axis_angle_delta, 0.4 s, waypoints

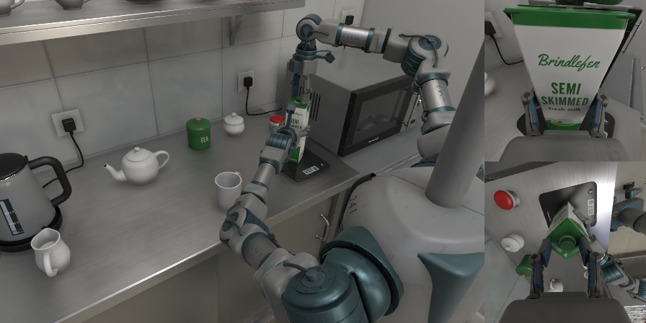R 539 -368 257, 1 0 -100, -94 33 -1, 50. L 537 -372 142, 38 -90 -21, -92 -39 1, 66. Camera -64 497 730, 57 -58 -58, -69 -72 3

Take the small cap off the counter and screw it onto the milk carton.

right position: -0.1 0.0 0.5; rotation: 0.14 -0.96 -0.26 0.3
left position: 0.0 0.0 0.0; gripper: 5.7
